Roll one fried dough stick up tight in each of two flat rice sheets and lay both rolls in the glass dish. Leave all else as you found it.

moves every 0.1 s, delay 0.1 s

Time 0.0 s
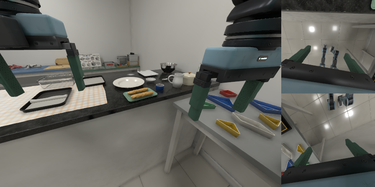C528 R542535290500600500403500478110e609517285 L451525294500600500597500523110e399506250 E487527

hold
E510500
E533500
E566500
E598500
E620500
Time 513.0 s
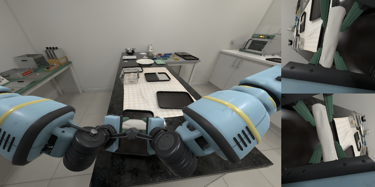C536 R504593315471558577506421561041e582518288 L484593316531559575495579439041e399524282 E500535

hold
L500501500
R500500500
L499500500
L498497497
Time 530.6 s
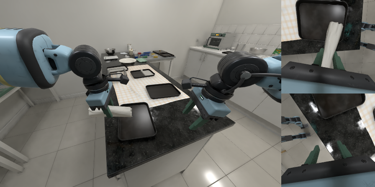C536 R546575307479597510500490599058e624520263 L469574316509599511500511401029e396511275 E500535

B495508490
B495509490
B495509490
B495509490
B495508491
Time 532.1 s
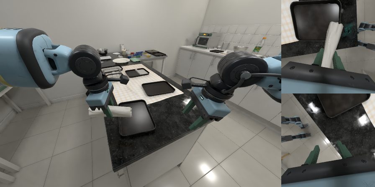C536 R546575307479597510500490599058e623520263 L469574316509599511500511401029e396512275 E500535

B498503496
B498504495
B497506494
B496507493
B495507491
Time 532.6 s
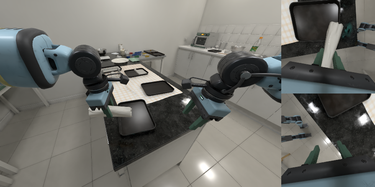C536 R546575307479597510500490599058e624520263 L469574316509599511500511401029e396511275 E500535

B495508490
B495508490
B495509490
B495509490
B495509490
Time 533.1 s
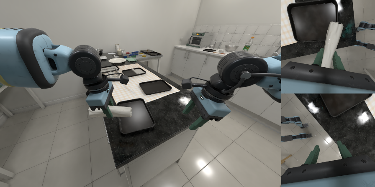C536 R546575307479597510500490599058e624520263 L469574316509599511500511401029e396511275 E500535

B495508491
B495508491
B496507491
B496507492
B497506494
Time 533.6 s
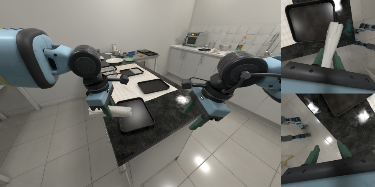C536 R546575307479597510500490599058e624520263 L469574316509599511500511401029e396511275 E500535

B497505495
B498503496
B499502497
hold
B499501499
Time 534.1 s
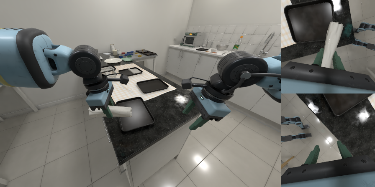C536 R546575307479597510500490599058e624520263 L469574316509599511500511401029e396511275 E500535

B499501498
B498503497
B497504495
B497505494
B496506493
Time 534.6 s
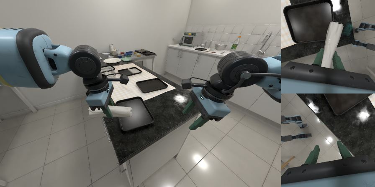C536 R546575307479597510500490599058e624520263 L469574316509599511500511401029e396511275 E500535

B496508492
B495508491
B495508490
B495509490
B495509490
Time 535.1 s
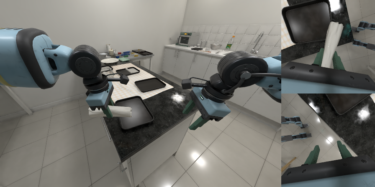C536 R546575307479597510500490599058e624520263 L469574316509599511500511401029e396511275 E500535

B495509490
B495508490
B495508490
B495508491
B496507492
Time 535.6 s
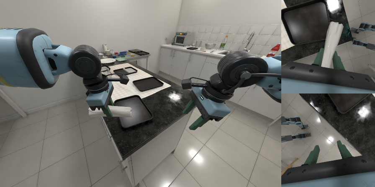C536 R546575307479597510500490599058e624520263 L469574316509599511500511401029e396511275 E500535

B497506494
B497505495
B498503496
B499502497
hold
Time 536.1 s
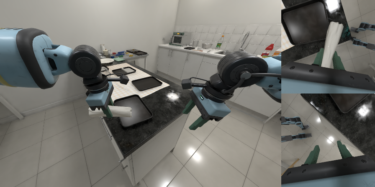C536 R546575307479597510500490599058e624520263 L469574316509599511500511401029e396511275 E500535

B499501499
B499501498
B498503497
B497504495
B497505494
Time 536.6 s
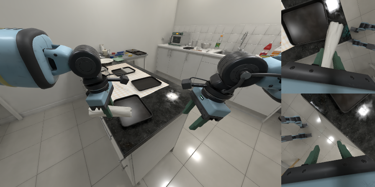C536 R546575307479597510500490599058e623520263 L469574316509599511500511401029e396511275 E500535

B497506493
B496507492
B495508491
B495509490
B495509490
